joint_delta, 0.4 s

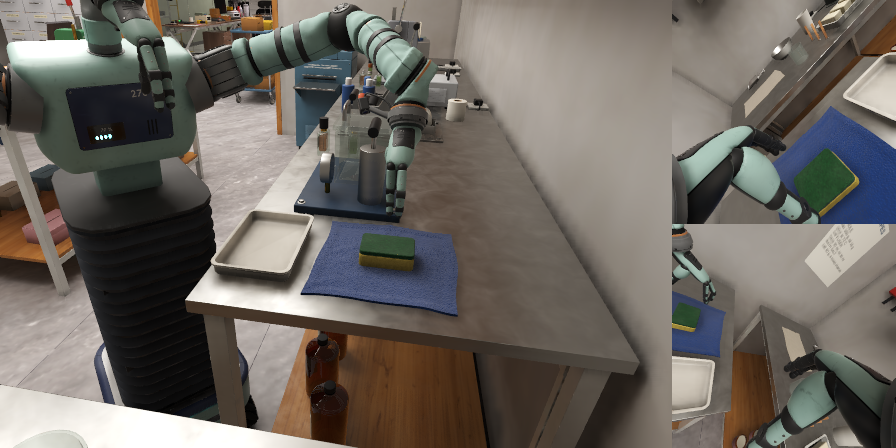R joints 141 51 -87 104 -115 99 -127, 468 -11 299, 0 0 -100, 100 0 0, 81, tips 13 -10 103, 18 89 104, 3 90 105. L joints 116 76 -112 80 147 -54 -17, 616 307 125, -3 3 -100, -74 67 4, 79, tips 13 7 104, 18 -83 106, 3 -87 105. Torso joints 185. Camera 1082 -151 427, -71 52 -48, 58 82 3

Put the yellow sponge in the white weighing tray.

R500501500501500501500500 L421474530480497546437501t500501499i500496499m500500500
